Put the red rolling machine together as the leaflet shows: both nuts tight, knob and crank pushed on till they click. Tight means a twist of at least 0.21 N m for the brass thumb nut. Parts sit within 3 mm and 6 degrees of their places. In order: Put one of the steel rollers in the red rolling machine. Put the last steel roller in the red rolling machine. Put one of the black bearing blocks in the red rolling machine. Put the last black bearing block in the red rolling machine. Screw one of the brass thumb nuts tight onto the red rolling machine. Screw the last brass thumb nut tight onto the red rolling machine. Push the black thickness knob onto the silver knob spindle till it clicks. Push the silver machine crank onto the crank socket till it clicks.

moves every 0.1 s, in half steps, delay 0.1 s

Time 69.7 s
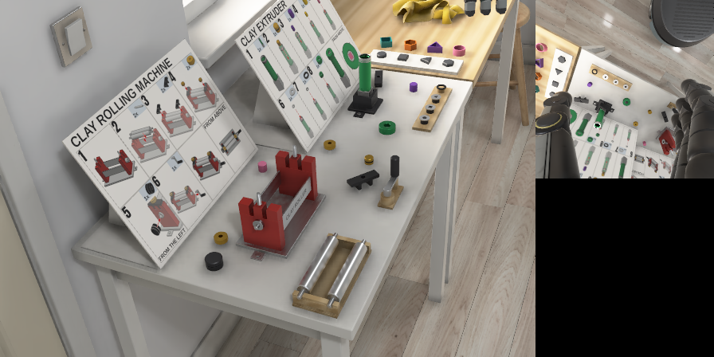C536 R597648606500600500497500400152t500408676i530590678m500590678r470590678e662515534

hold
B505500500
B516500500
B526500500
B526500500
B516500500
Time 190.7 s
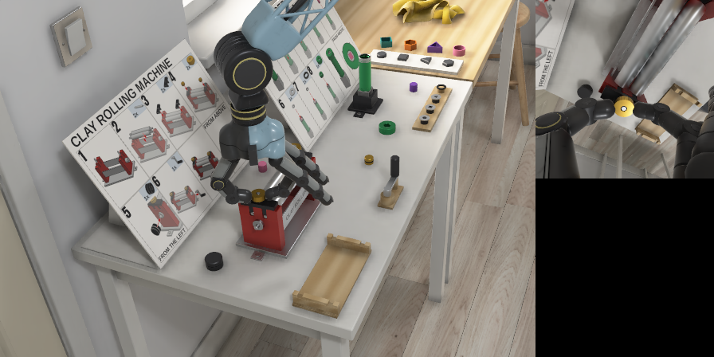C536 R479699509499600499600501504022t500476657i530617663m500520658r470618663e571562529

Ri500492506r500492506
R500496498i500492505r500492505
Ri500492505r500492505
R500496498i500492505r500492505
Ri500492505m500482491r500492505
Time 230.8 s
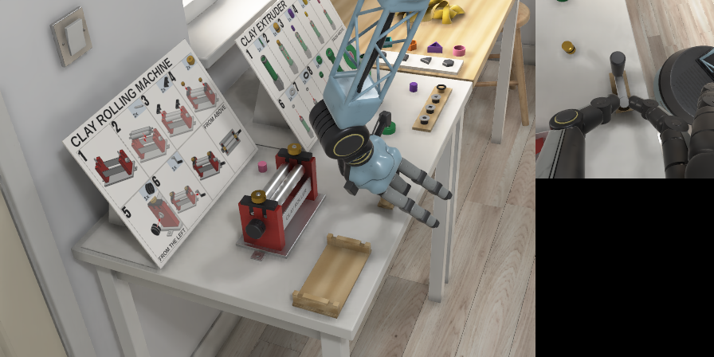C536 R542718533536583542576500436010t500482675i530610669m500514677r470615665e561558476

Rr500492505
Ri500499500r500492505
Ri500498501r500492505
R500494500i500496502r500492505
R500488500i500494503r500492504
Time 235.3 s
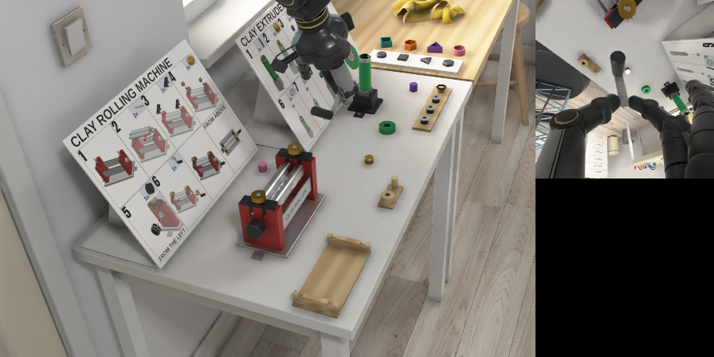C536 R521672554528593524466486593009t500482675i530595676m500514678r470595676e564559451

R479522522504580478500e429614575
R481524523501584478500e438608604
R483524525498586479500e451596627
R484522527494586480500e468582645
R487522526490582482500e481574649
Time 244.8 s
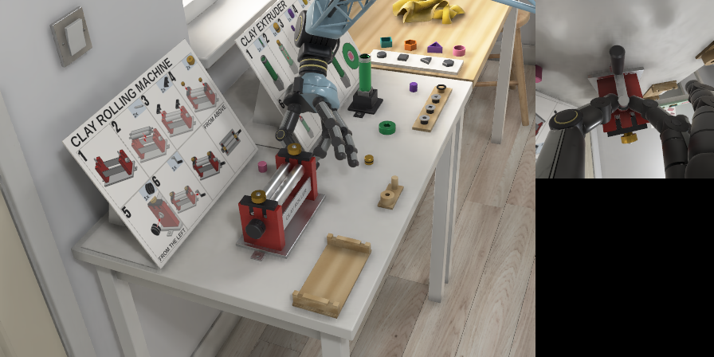C536 R502711556483565426588476458009t500481675i530595676m500513676r470595676e555593526

R490498482
R490498482
hold
R490500482
hold
R491498482
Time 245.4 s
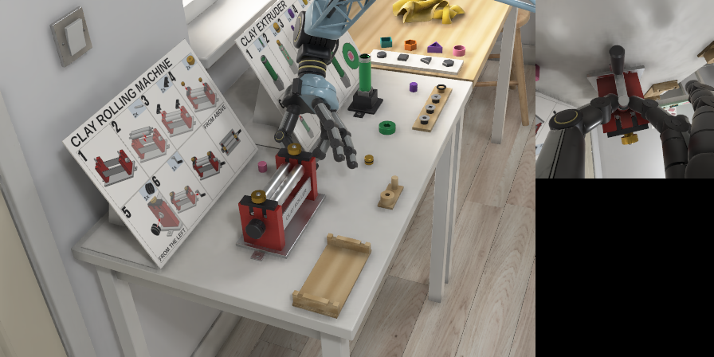C536 R502711556483566427587476458009t500481675i530595676m500513676r470595676e555593525

R496500491
R500500500
R502500502
R501500504
hold
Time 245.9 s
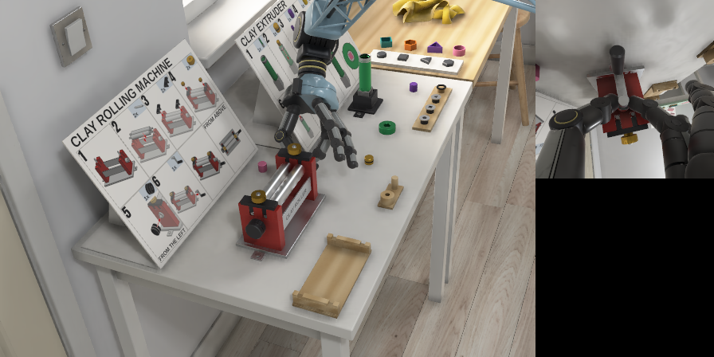C536 R502711556483565426588476458009t500481675i530595676m500513676r470595676e555593526

R502498502
R502498502
hold
hold
R503500507
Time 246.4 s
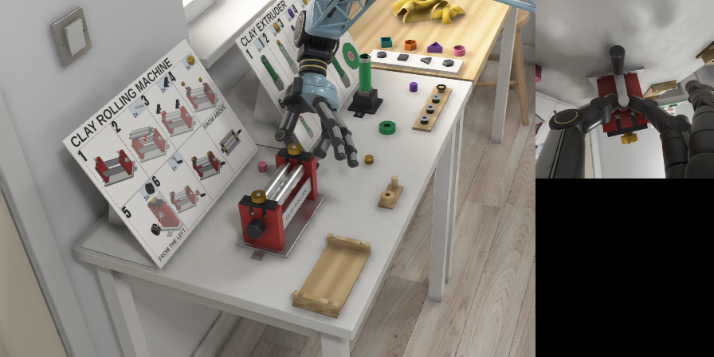C536 R502711557483565426588476458009t500481675i530595676m500513676r470595676e556593527

R507500514
R509498518
R509498516
R506500509
hold
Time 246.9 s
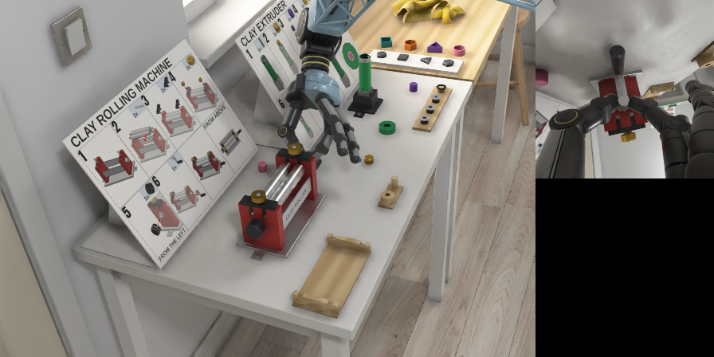C536 R504711560483565426588476458009t500481675i530595676m500513676r470595676e556594529

hold
hold
R495498493e495502487
R493498486502500498500e492498480
R491500482
R495500487
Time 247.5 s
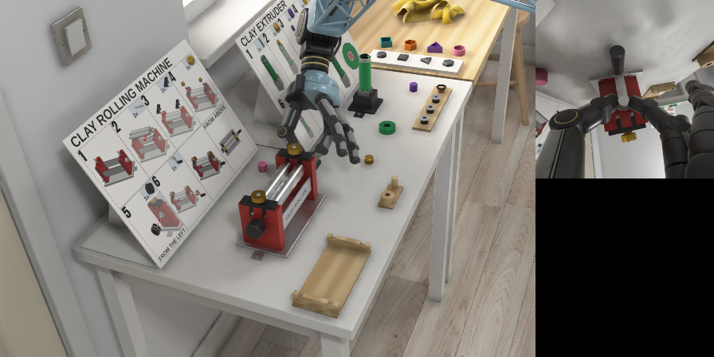C536 R503711559483566427588476458009t500481675i530595676m500513676r470595676e556594527

R498500491
hold
hold
hold
R495500493
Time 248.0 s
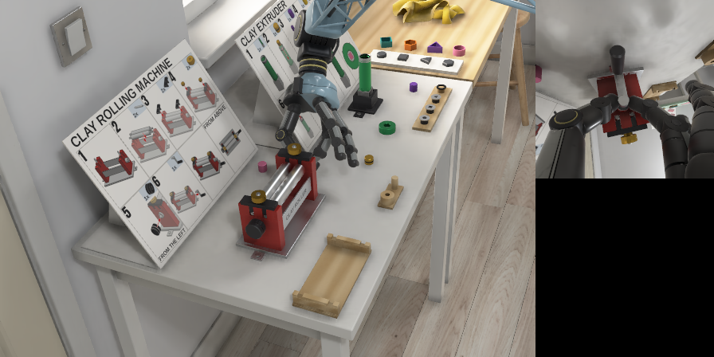C536 R502711557483566427587476458009t500481675i530595676m500513676r470595676e555594526

R493500486
R490498482
R490498482
R490500482
hold
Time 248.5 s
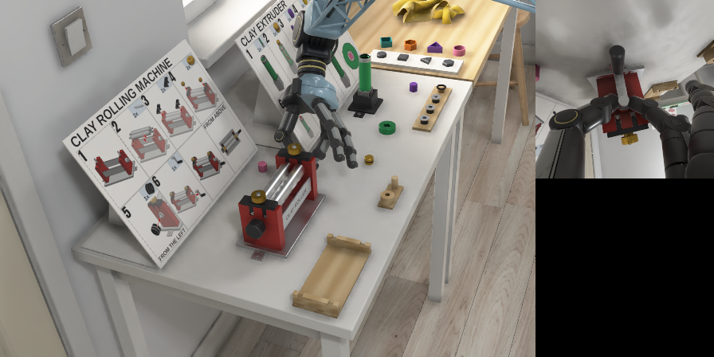C536 R502711556483567427587476457009t500481675i530595676m500513676r470595676e555593525

R490500482500498502500
R490500480
hold
R491500482
R496500491
R500500500
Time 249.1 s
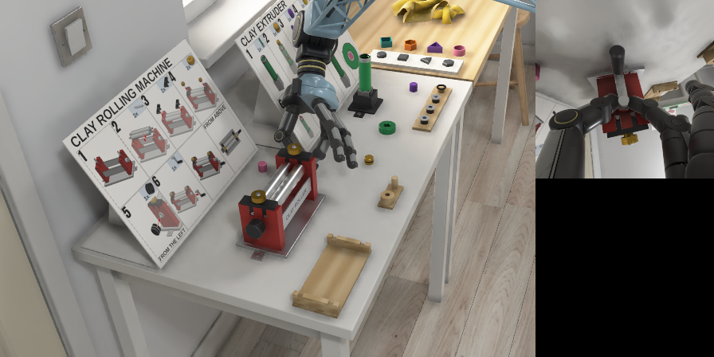C536 R502711556483567427588476458009t500481675i530595676m500513676r470595676e555593525

R502500502
R502498502
hold
R500500502500502500500
hold
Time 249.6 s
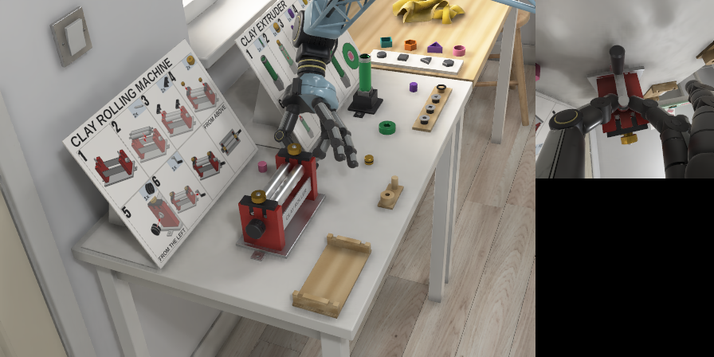C536 R502711556483566427588476458009t500481675i530595676m500513676r470595676e555593526

hold
R504498509
R509498516
R510498518
R507500516
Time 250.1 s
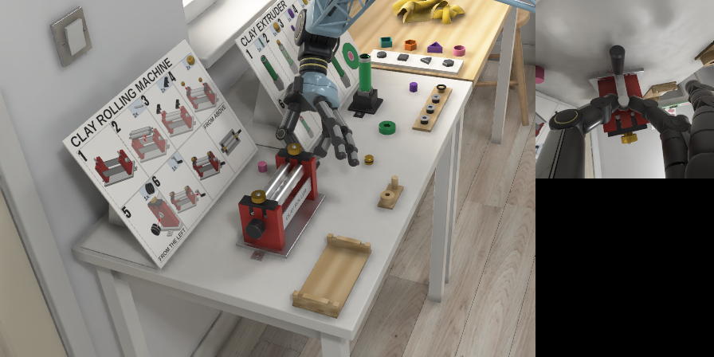C536 R503711558483566427587476458009t500481675i530595676m500513676r470595676e556593527

R504500509
hold
hold
hold
R498500491500498500500
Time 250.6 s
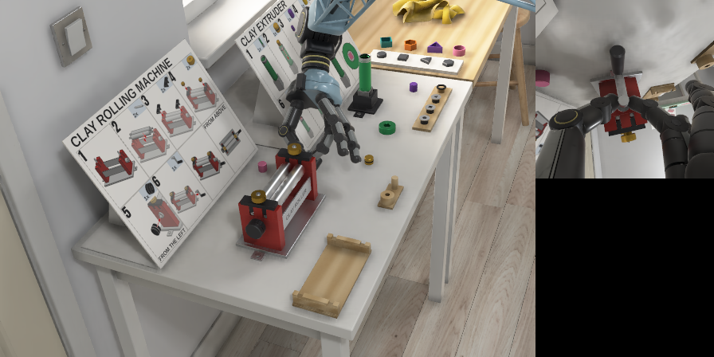C536 R504711561483566427587476458009t500481675i530595676m500513676r470595676e556594528

R495500485
R491500482
R493500486e493502486
R496500491
hold
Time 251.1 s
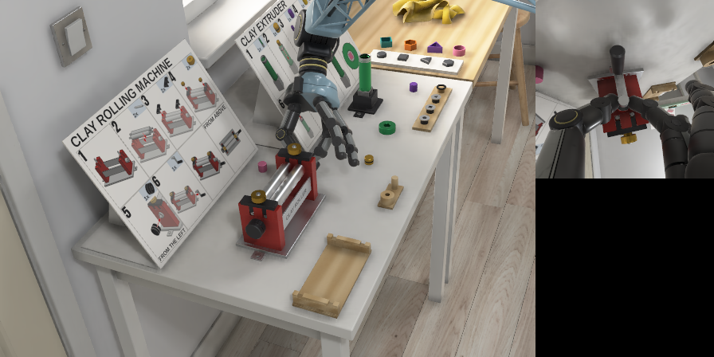C536 R502711557483566427588476458009t500481675i530595676m500513676r470595676e555594526

hold
hold
R497498493
R493498484
R492500480
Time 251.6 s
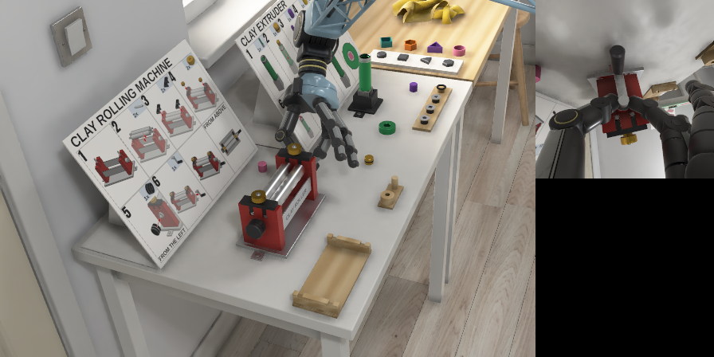C536 R502711556483566427588476458009t500481675i530595676m500513676r470595676e555593525

R491500482
R491500482
R491500482
R492500480498498502500
hold
hold
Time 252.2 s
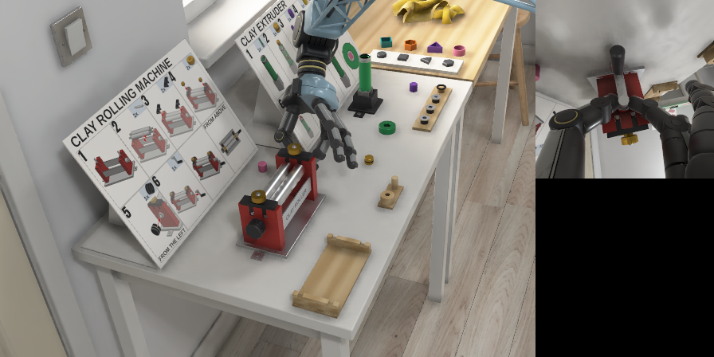C536 R502711556483567427587476458009t500481675i530595676m500513676r470595676e555593525

R496500489
R500500498
R502500500
R502500502
hold
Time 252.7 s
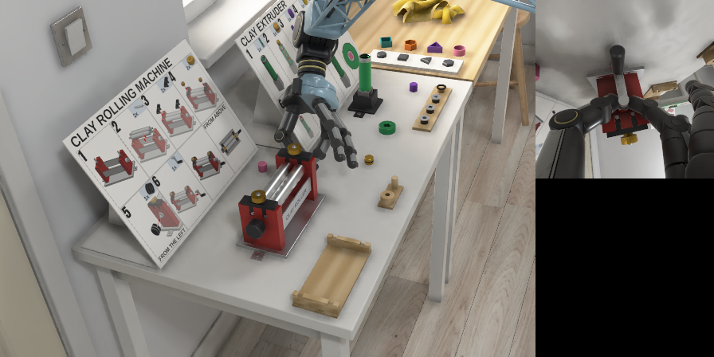C536 R502711556483566427588476459009t500481675i530595676m500513676r470595676e555593525

R502500500
hold
hold
R504498509
R509498516
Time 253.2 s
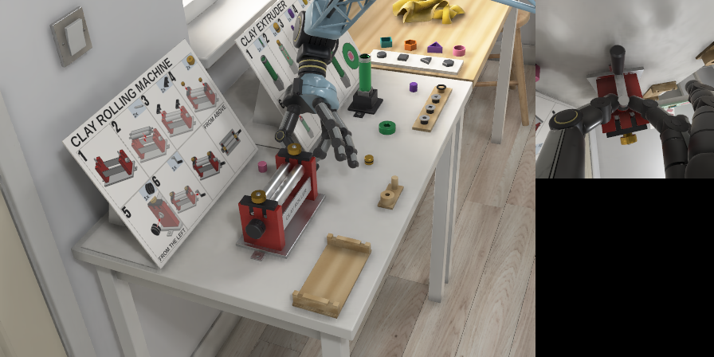C536 R502711556483566427588476459009t500481675i530595676m500513676r470595676e555594526

R510500520
R507500514
R504500509
hold
hold
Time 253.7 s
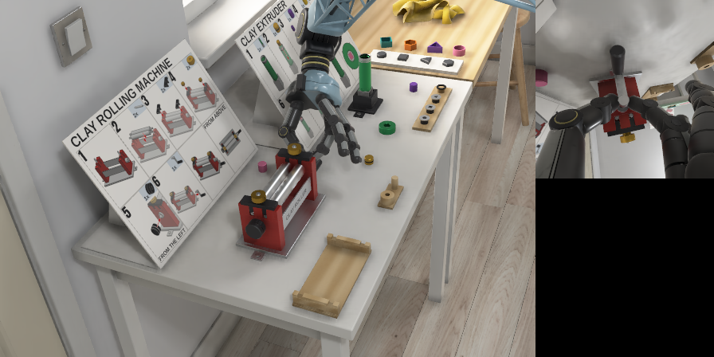C536 R504711560483566427588476459009t500481675i530595676m500513676r470595676e556594529

hold
R496498491502500498500
R491498484504500499500
R491498482
R495498487
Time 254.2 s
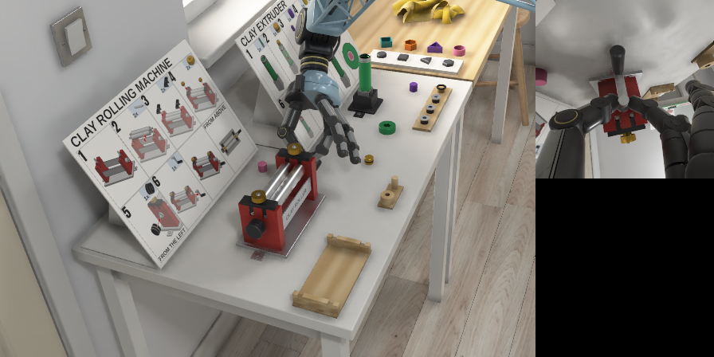C536 R503711559484567427588477459009t500481675i530595676m500513676r470595676e556593527

R495498493
hold
hold
hold
R497500493
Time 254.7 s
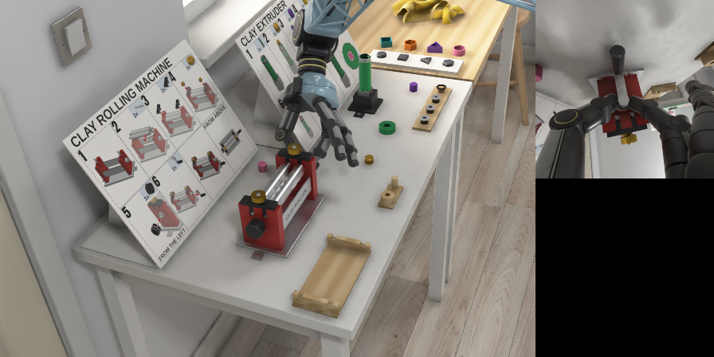C536 R502711557484567428588477458009t500481675i530595676m500513676r470595676e555593526

R493500484e493502484
R492500480
R491498482
R490500482500500500500
R492500480
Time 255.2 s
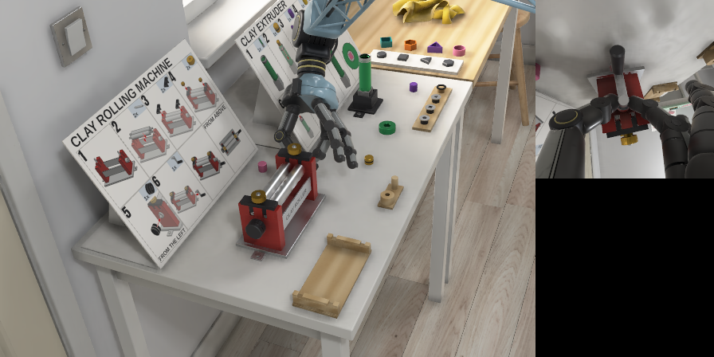C536 R502711556483568428588477458009t500481675i530595676m500513676r470595676e555592524

R492500480
hold
R491500482
R496500491
R500500498
